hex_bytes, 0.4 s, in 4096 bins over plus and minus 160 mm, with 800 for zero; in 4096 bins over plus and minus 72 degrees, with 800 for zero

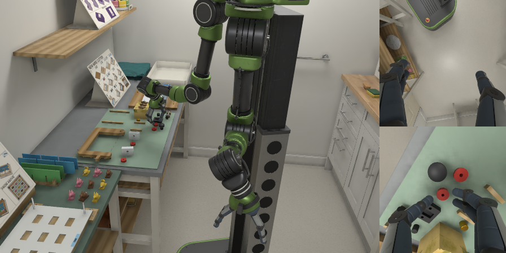R -166 905 1816, -3 100 -2, -77 -3 -63, 36, tips 0 -27 145, 12 27 146, -12 26 146. L 177 781 827, -1 100 6, 89 4 -46, 126, tips 0 75 145, 12 -74 147, -12 -74 147. Base. Camera 949, 1 46 89, 100 -3 0

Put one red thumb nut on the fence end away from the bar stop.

8057FC890800800800B71800800800800800800800800800800800800800800800000800800800800800800800800800800800800
